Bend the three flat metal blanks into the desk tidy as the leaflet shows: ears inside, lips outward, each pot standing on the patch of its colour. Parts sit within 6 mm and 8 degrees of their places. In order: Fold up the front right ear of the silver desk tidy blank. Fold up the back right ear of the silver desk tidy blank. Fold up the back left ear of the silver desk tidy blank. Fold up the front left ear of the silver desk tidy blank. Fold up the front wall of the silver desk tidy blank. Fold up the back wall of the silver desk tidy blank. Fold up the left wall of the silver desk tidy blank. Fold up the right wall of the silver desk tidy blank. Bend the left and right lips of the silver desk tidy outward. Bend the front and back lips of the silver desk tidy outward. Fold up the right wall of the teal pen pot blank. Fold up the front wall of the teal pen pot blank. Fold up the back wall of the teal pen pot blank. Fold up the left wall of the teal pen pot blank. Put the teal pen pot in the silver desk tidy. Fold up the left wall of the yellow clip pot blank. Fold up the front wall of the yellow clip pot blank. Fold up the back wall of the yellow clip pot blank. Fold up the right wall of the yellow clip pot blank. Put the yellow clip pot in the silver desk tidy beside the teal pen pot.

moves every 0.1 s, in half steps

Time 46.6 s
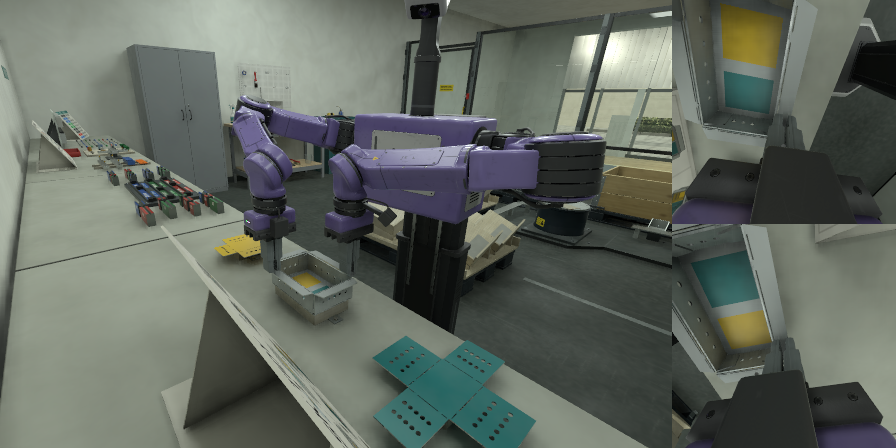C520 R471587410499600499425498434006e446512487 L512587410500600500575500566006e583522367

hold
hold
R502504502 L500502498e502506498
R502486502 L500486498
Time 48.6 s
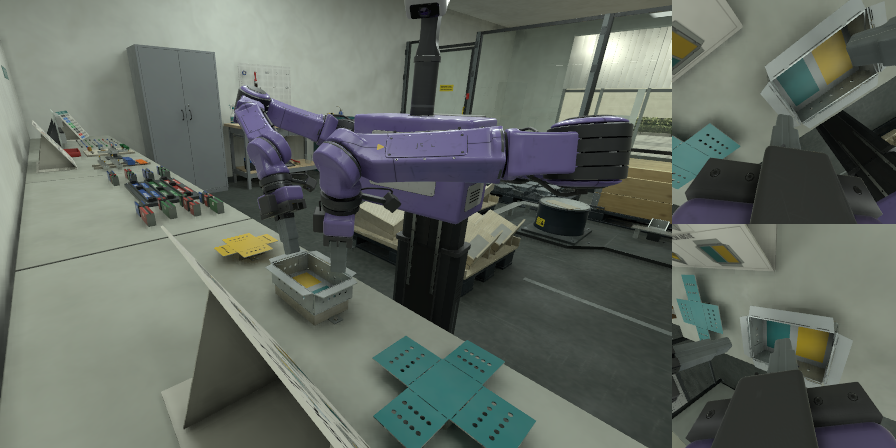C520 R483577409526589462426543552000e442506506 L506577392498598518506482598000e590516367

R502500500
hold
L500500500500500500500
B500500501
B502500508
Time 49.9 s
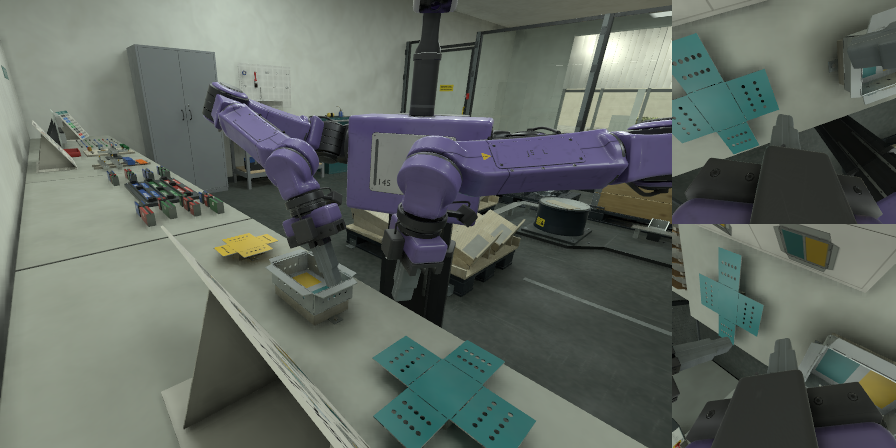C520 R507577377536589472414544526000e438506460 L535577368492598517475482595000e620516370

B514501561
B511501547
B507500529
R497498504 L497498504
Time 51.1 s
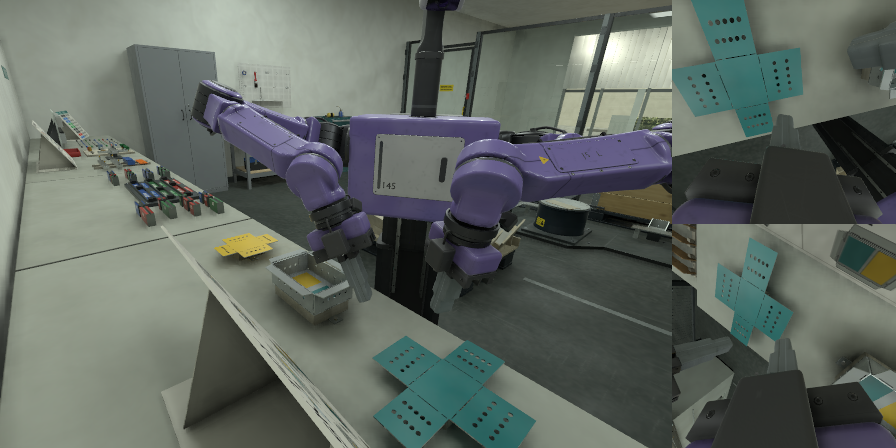C520 R518577368539589476412544517000e440506439 L546577362490598516464482591000e633516375

R523540509501544484500 L503534462506476501500
R532560513503566476500e514482493 L505554442510464502500
R536564513503572472500e524478482 L507558436510462502500
R534558515503568472500e525488476 L506556438508462502500
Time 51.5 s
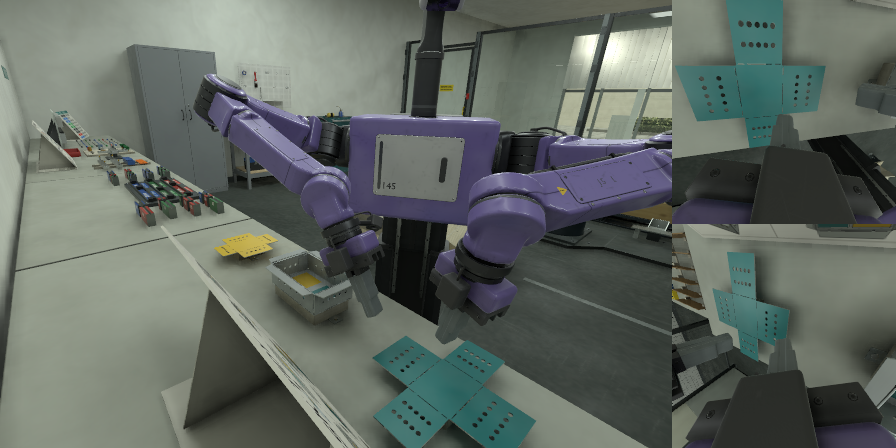C520 R523587370540584463430554548000e442503437 L547586352486597519447477581000e632520374

R529548516503556476500 L505548446508466502500
R518530512501536484500 L503532464
R509514506 L502516482502488500500
hold
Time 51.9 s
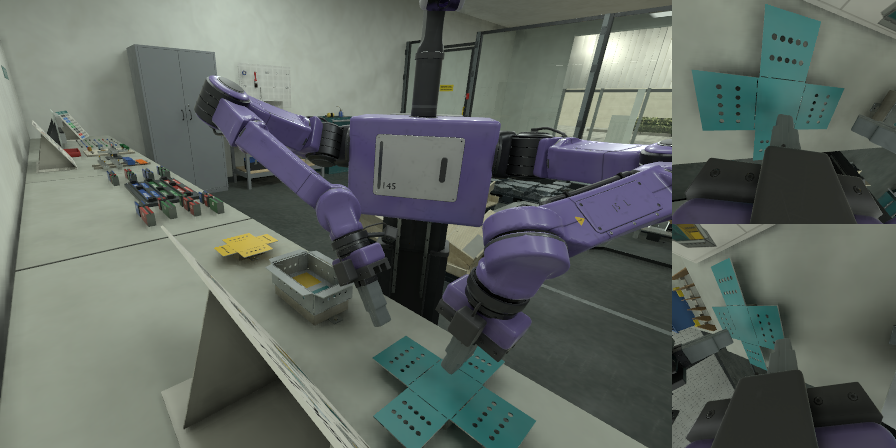C520 R526592371539581456447559561000e444504434 L548591346483597520437474573000e631524373

hold
hold
R498528500 L495522503500500502500
R496556497 L489544504e493526496
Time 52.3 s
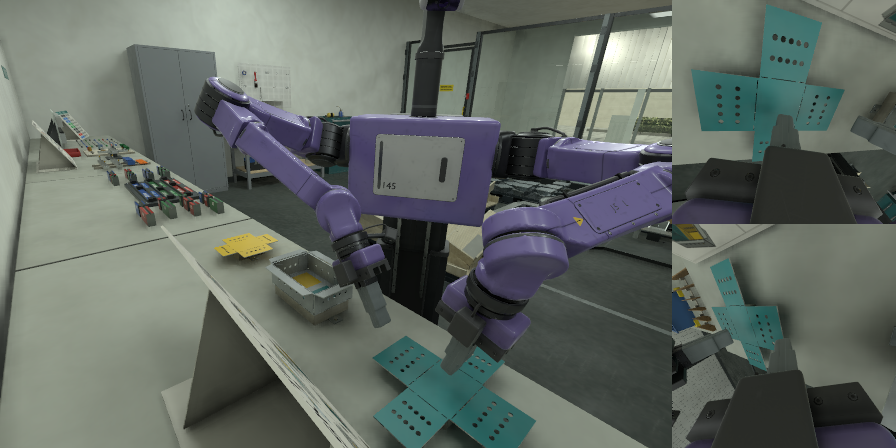C520 R526594371539581456447559561000e444505434 L548593347483597520437474573000e631524373

R504572489500502500500 L489552506
R515562476 L494540501
R522538474 L498532500
R520514480 L502534500
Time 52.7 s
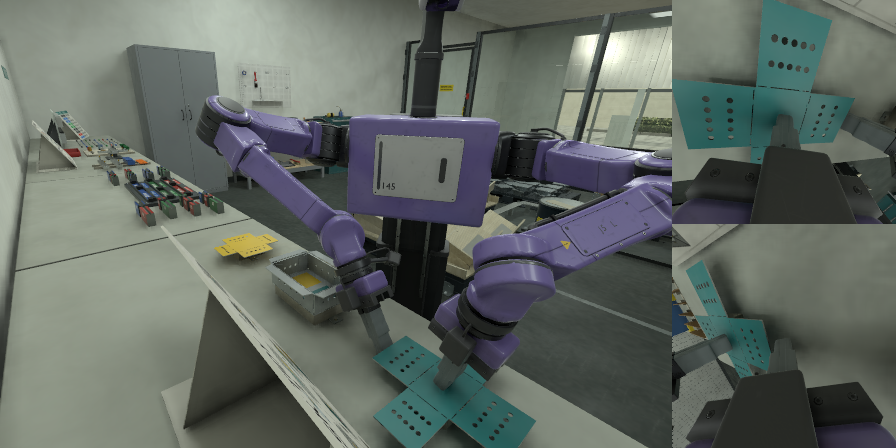C520 R529604368538581455447559561000e446514428 L546599347482596520437474573000e630528373

R515482487 L502530502
R509458487
R513434476
R525420464
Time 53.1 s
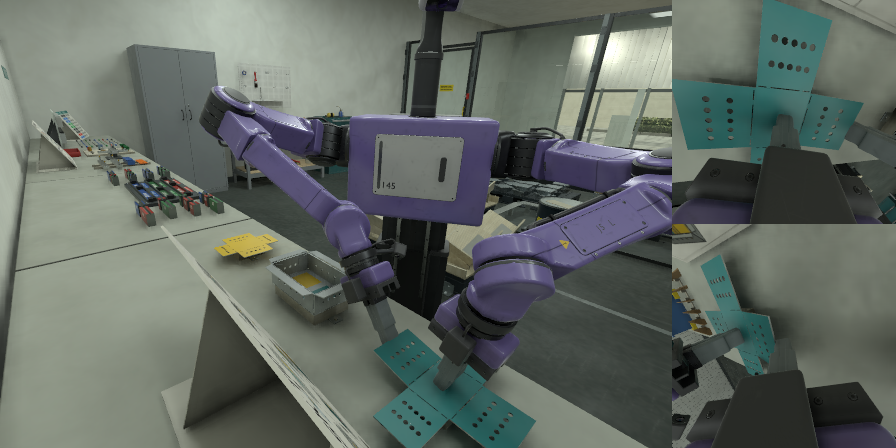C520 R531597367538581456447558561000e449509427 L546599347482597519437474573000e629528373

R541430445
R552454433
R552484433
R541502445
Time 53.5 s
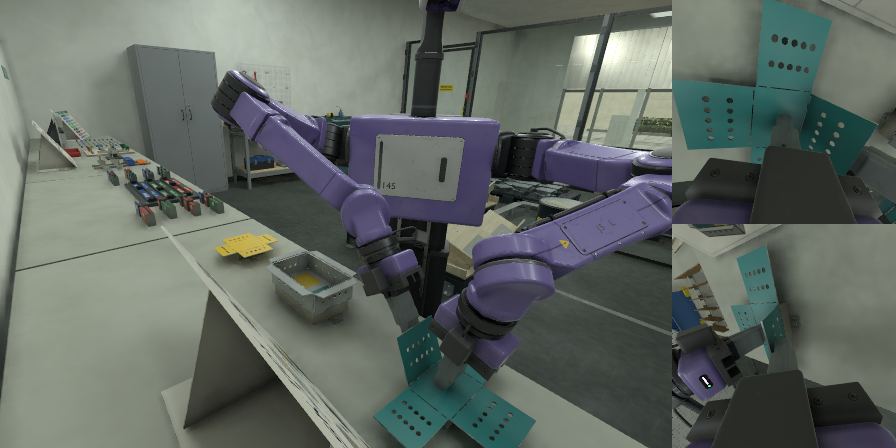C520 R538589357538581455447559561000e457503424 L546599347482597519437474573000e629528373

R528508461
R518508473
R510506482
hold
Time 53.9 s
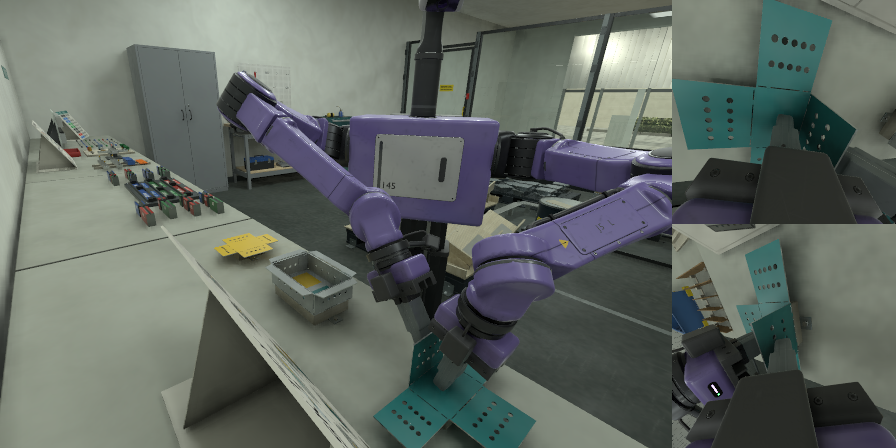C520 R541589354538581455447559561000e461503421 L546599347482597518437475573000e629528373

hold
hold
R491502502
R486502518
R502510541497500495500e477502514
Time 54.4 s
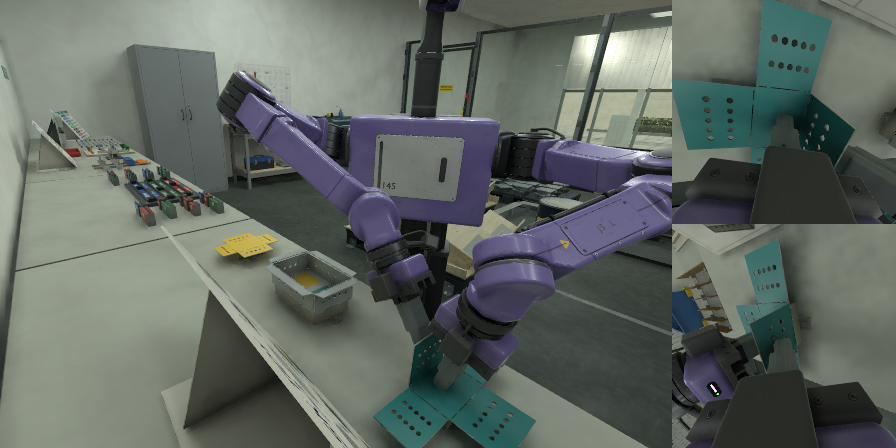C520 R540589355538581455447559561000e460503421 L546599347482597519437474573000e629528373

R531522561491498492500e477528502
R561538573488498489500e476574487
R579546575488498489500e478618477
R579546565e486636477
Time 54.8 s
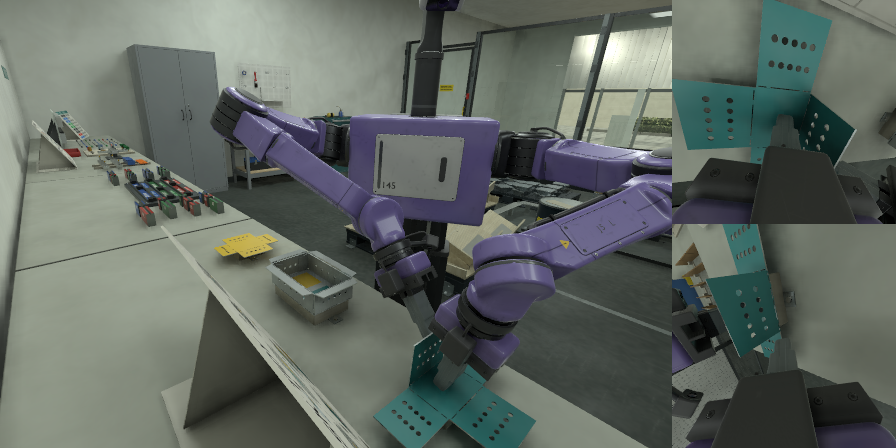C520 R548594367542576451450565557000e456513420 L546599347482597519437474573000e629528373

R572542547e502630478
R560548514498502498500e522618480
R548552483e527604485
R533542468e522580492
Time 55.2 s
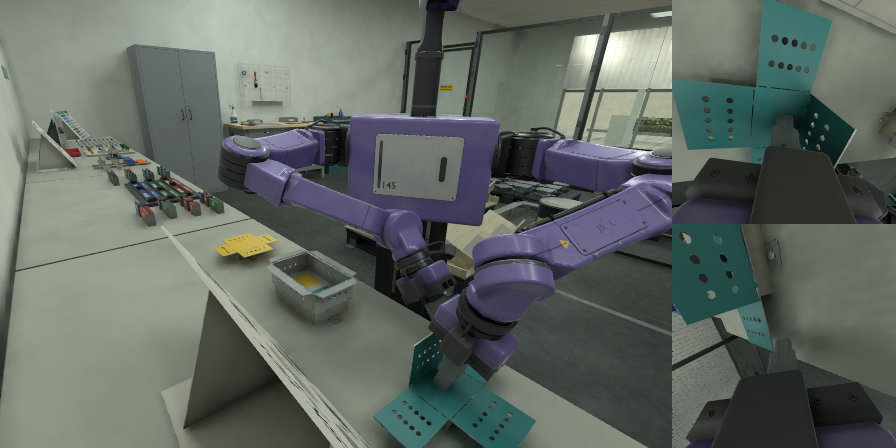C520 R559601373544574449451567556000e458534416 L546599347482597519437474573000e629528373

R520520469e515550497
R510494482e506518499
R502476490502500498500
R496458491
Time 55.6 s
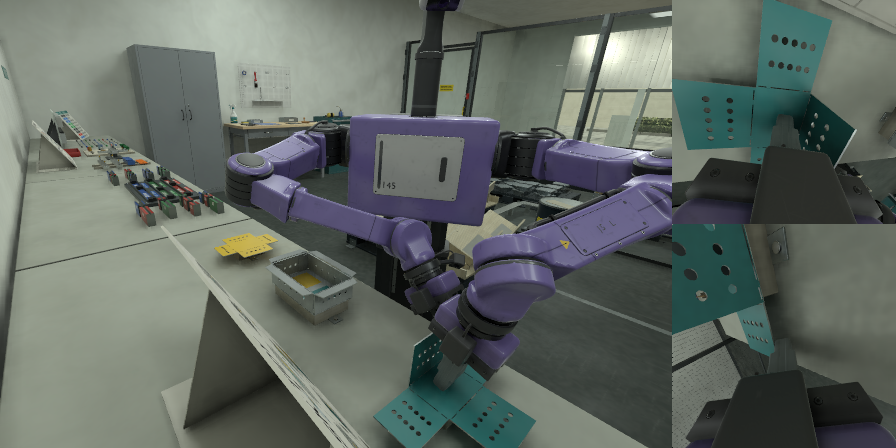C520 R562604369544574449452567556000e460540416 L546599347482597519437474573000e629528373

R489442486503498496500
R477438473
R467442461501500496500
R461456451
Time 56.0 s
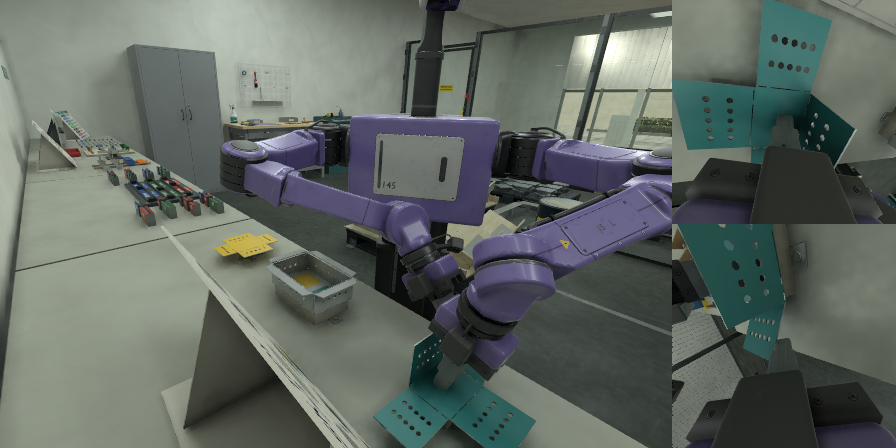C520 R560594367546575451452567557000e457533417 L546599347482597519437474573000e629528373

R458470447
R463484452
R471496460
R483502470
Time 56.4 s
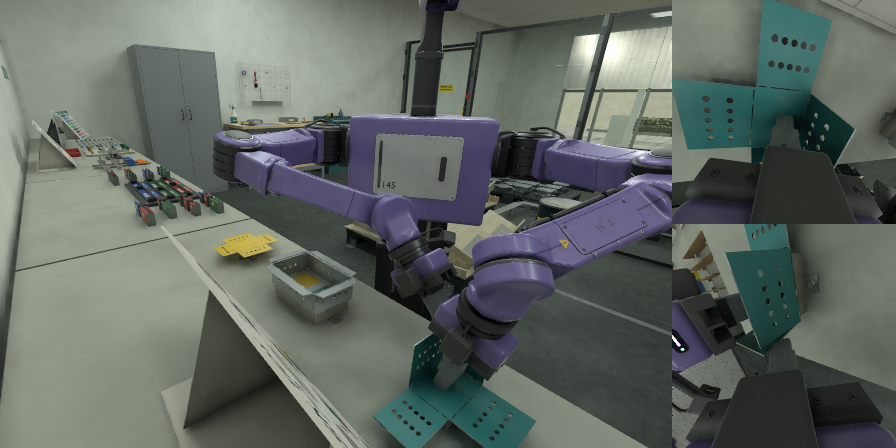C520 R554589361546574451453567557000e453529419 L546599347482597518437474573000e629528373

hold
hold
hold
R502504502
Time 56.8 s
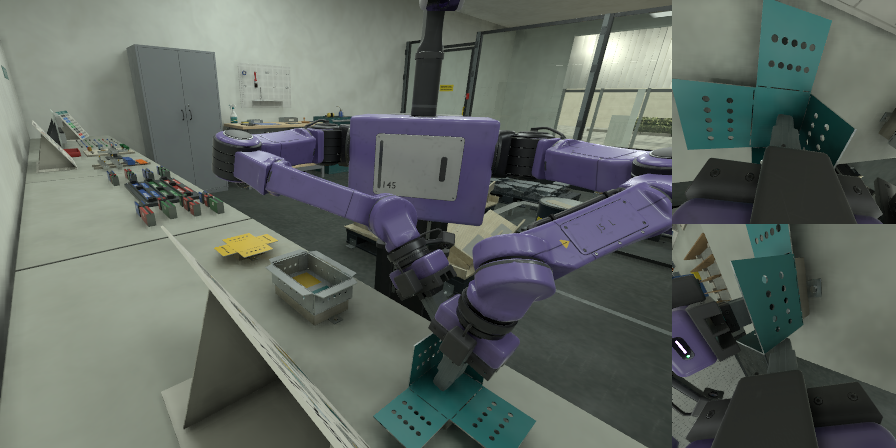C520 R554589361546574451453567557000e453529419 L546599347482597518437474573000e629528373

R504504519
R488502542
R463500552
R435508520500500502500
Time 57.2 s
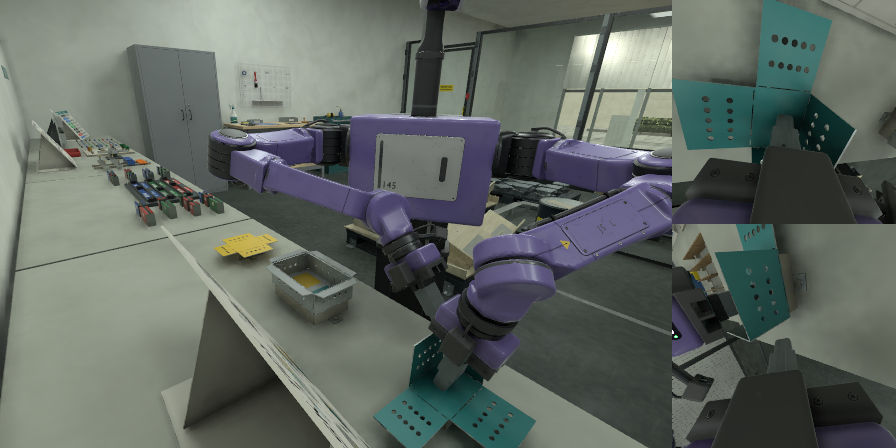C520 R550589368545574450453567557000e450529422 L546599347482597519437474573000e629528373

R420518472497502504500e458506538
R408524429497510505500e470508529
R400522409499518504500e477508522
R395522402500522502500
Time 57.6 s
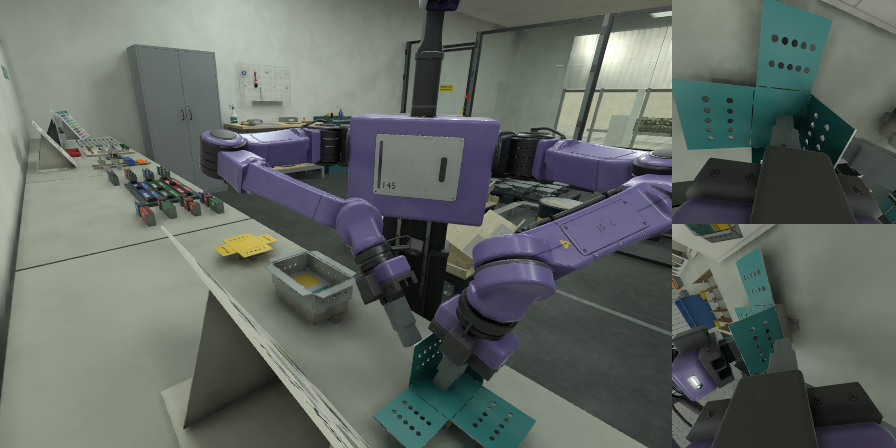C520 R535592357540574446455567559000e444530428 L546599347482597519437474573000e629528373

R397524402500520500500
R412536411500514500500
R432544423
R468554437
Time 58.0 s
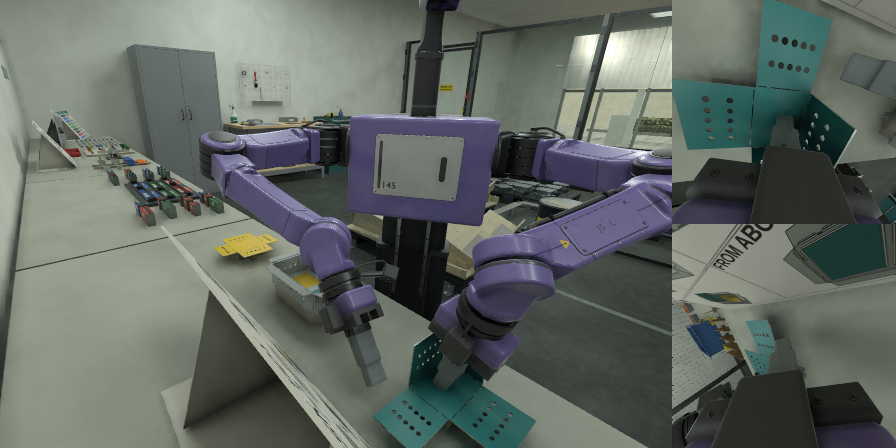C520 R521597344536574444460567562000e443531429 L546599347482597519437474573000e629528373

R501556443
R521542455
R521522467
R511496484500498500500
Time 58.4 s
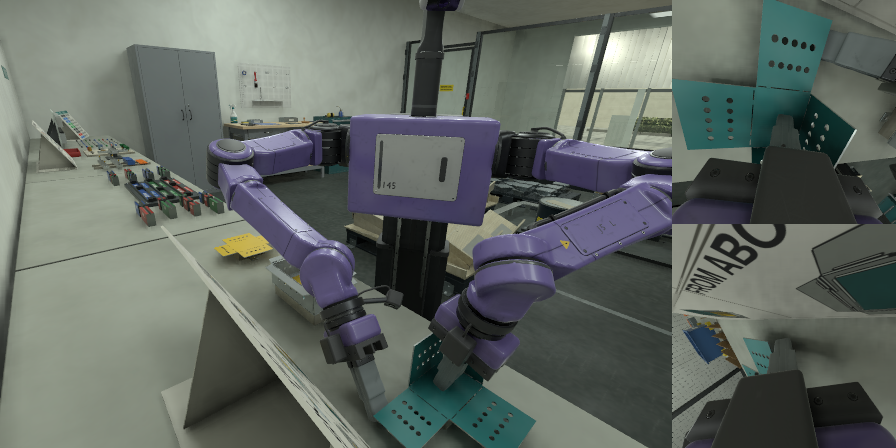C520 R523604336536574444460567562000e448534424 L546599347482597519437474573000e629528373

R505480493500494502500e500496500
R506464499500490502500e495484503
R512450502498486502500
R524444511496484501500
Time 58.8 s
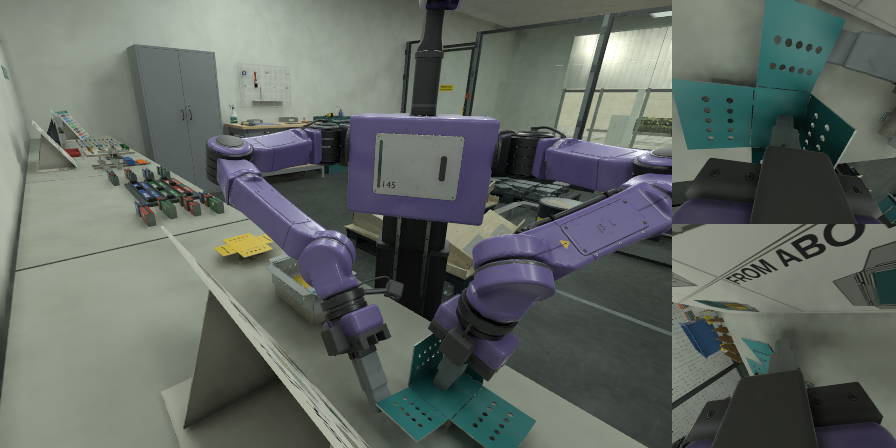C520 R523599336538575445455566560000e448532424 L546599347482597519437474573000e629527373

R535448517496482501500
R544458523498486500500
R548470526
R545484521500496498500
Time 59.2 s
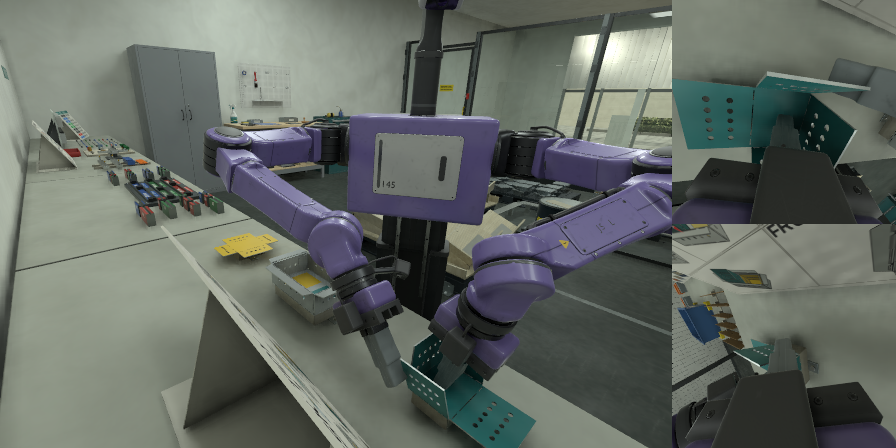C520 R528593340541574447450567556000e448528424 L546599347483597519436474573000e629527373

R536492513
R527498505
hold
hold
